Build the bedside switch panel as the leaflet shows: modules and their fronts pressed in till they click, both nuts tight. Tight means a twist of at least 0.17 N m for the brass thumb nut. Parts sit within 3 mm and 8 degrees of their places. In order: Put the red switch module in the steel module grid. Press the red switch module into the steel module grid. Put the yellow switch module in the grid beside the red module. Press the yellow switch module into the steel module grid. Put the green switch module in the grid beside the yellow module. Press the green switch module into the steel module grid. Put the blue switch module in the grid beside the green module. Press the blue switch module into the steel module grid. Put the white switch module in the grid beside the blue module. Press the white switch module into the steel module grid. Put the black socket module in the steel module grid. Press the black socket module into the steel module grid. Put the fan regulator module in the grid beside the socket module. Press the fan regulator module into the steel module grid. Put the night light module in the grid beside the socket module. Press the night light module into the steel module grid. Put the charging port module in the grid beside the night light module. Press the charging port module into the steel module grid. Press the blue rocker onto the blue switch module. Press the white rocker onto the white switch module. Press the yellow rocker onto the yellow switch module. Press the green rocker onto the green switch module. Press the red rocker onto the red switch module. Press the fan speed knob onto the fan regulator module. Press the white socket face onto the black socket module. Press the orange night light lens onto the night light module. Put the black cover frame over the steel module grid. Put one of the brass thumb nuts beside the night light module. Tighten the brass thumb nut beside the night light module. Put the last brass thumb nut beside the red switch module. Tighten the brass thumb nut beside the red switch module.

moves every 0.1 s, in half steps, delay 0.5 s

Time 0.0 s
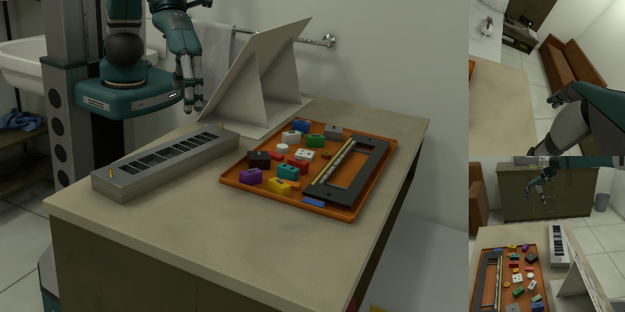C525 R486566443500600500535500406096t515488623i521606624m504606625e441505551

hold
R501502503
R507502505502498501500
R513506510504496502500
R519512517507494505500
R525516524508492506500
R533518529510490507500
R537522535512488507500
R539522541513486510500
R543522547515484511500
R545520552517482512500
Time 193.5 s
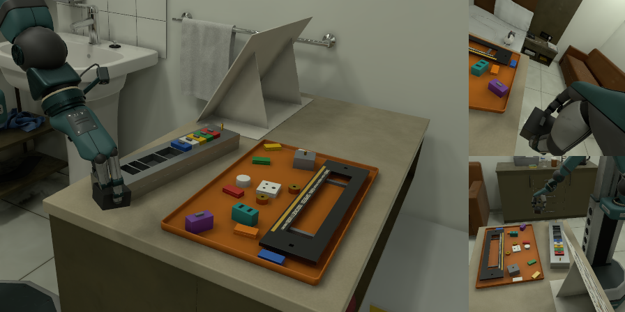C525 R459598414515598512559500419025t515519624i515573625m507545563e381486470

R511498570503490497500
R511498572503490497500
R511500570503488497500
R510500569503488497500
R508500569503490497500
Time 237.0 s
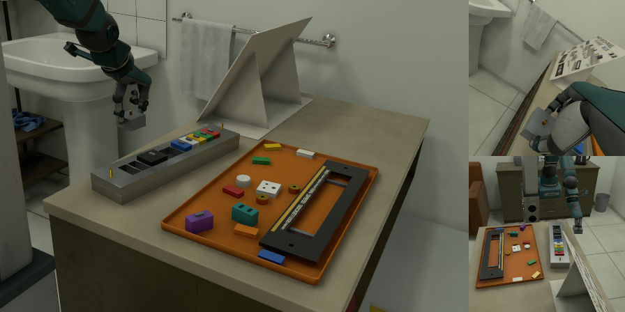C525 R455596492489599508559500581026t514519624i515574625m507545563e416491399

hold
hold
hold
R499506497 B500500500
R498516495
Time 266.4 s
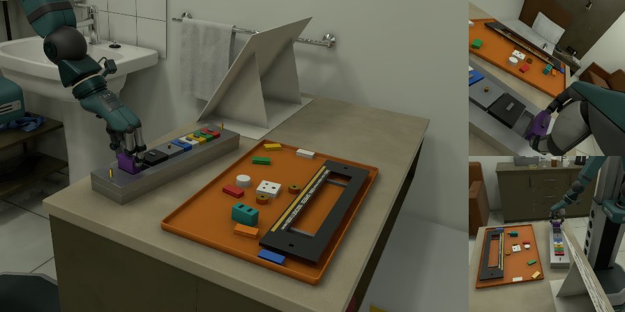C525 R458604456509599510578499437025t515519624i515573625m506545562e383481490

R500506500
R502506501
R502508501
R500506500
R500506500
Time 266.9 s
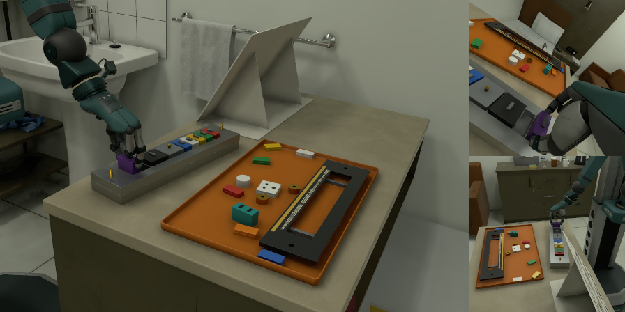C525 R458605456510599511578499437025t515519624i515573625m506545562e383481490

R498506499
R498506499
R497506501
R499506502
R499506502
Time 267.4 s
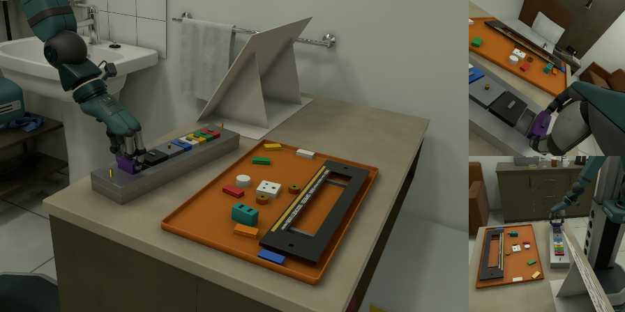C525 R458606456510599511578499437025t514519624i515573625m506545562e384482489

hold
R500506500
hold
R500500500
hold
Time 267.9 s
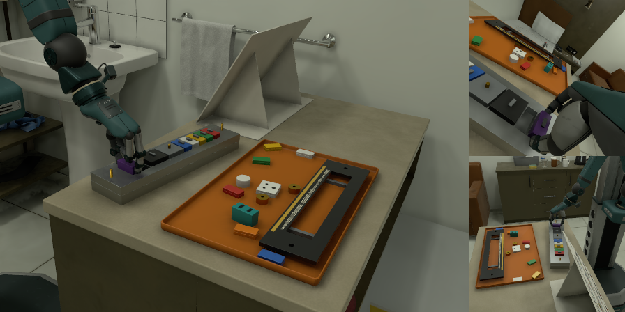C525 R457608456510599511578499437025t515519624i515573625m506545562e385482489

hold
hold
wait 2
R499500502t502515497i501485497
Rt501505499i501495499
Rt500499500i500501500
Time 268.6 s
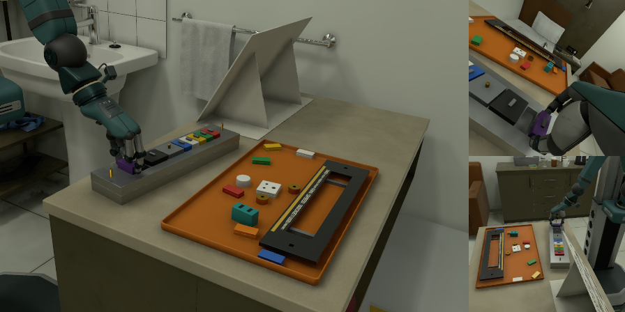C525 R457608456510599511578499437025t515519624i515573625m506545562e385482489

Rt500497500i500503500
Rt500495500i500504500
Rt500493500i500506500m500499505
Rt500496500m500499506
Ri500502500m500500506
Rt501500500m500500506
R500496500m500499505
R501492498m500499504
R500486500
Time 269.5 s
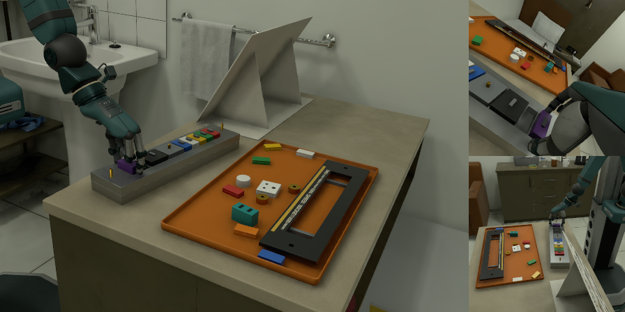C525 R457608456510599511578499437034t514513624i515580626m506545565e385482489

R502480501
R502480501m500500501
R502484501
R502490501
hold
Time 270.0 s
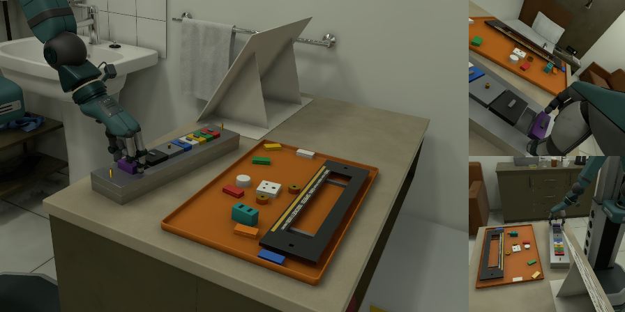C525 R457606456510599511578499437035t515512624i515581626m506544573e385482489

hold
hold
Rt500512500i500488500
hold
Rt500511500i500487500
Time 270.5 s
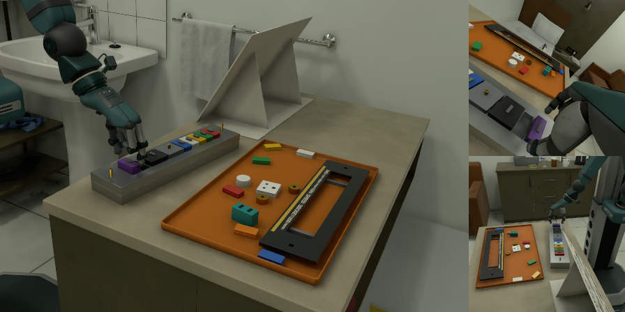C525 R458603457510599511578499437035t515512624i515581626m506543574e381481491

Rt500510500i500488500
Rt500509500i500494500
Rt500500499i500497499
Rt501507498i502489497m500500499
Rt500503500i500498500m499500500
Rt500502501m500500501
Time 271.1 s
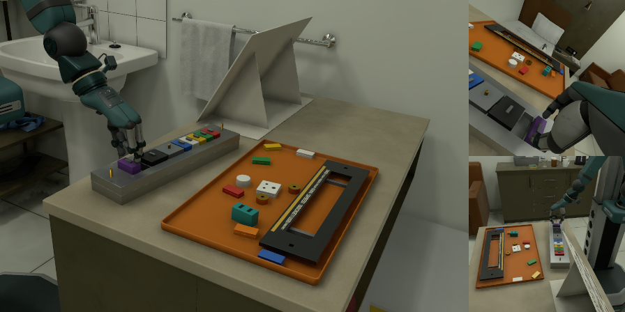C525 R458602457510599511578499437016t515524624i515568626m506543574e381481491

Rt499498501i499502501m500500501
Rt500507498i501492498m500500498
Rt500501500i500501500m500500499
hold
Rm500500501
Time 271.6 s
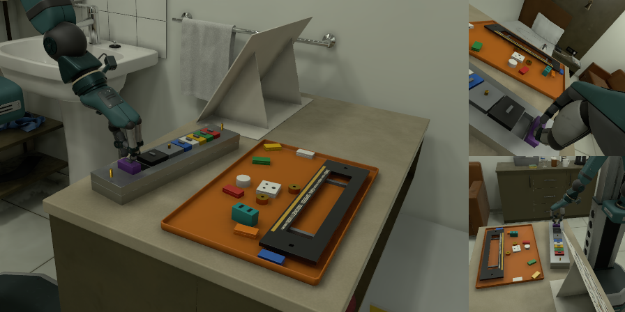C525 R458602457510599511578499437003t516533624i516558625m506543574e381481491

hold
R500502500
R500504500
R500506500
R500506500
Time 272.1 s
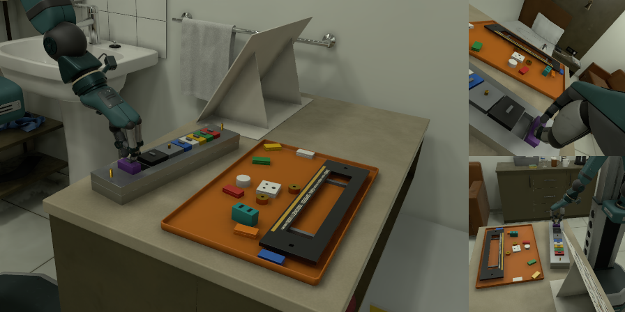C525 R458602457510599511578499437003t515534624i516559625m506544574e381481491

R500504500
R500504500
R500506500
R500506500
R500508500
R500508500
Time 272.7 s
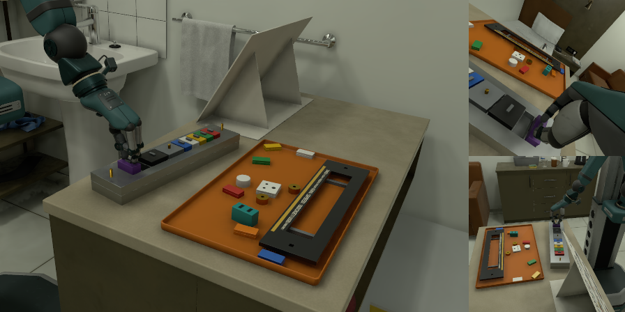C525 R458604457510599511578499437004t515533624i516560625m506544574e382481491

R499510502t499501500
R499510502i499502500
R499510502
R500510500i499501501
R500510500
